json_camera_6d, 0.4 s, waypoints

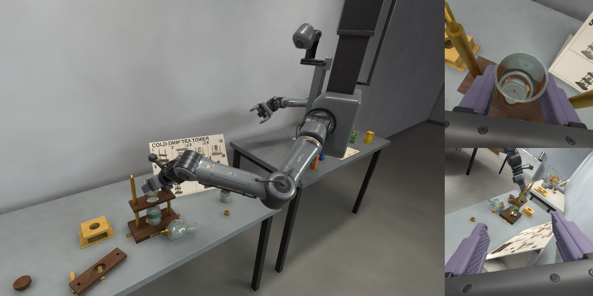R 205 -190 1330, -57 40 -72, -62 -78 5, 81. L -283 151 915, -63 35 69, 62 -30 72, 57. Base. Camera 757, 5 -90 -42
{"right": {"position": [0.205, -0.190, 1.330], "rotation": [0.536, -0.477, -0.696, -0.623, -0.780, 0.055], "gripper": 0.081}, "left": {"position": [-0.283, 0.151, 0.915], "rotation": [-0.459, -0.888, 0.028, 0.622, -0.299, 0.724], "gripper": 0.057}, "base": [0.000, 0.000, 0.000]}

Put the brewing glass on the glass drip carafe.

{"right": {"position": [0.204, -0.190, 1.331], "rotation": [0.536, -0.477, -0.696, -0.623, -0.780, 0.054], "gripper": 0.081}, "left": {"position": [-0.283, 0.154, 0.919], "rotation": [-0.459, -0.888, 0.028, 0.622, -0.299, 0.724], "gripper": 0.047}, "base": [0.000, 0.000, 0.000]}
